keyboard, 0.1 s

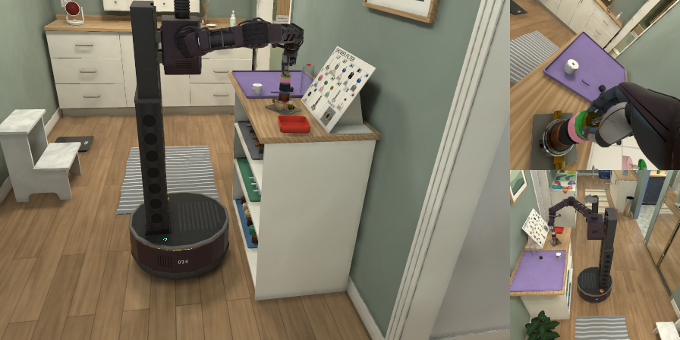R 153 429 1759, 0 100 -1, -1 1 100, 21, tips 13 23 104, 20 56 105, 4 58 105, -9 35 47, -18 35 43. Base. Camera 1463, 2 46 89, 100 -5 0

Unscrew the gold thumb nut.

> s1 q10 x15 thumb -1 -4 3 index 0 2 0 middle 0 2 1
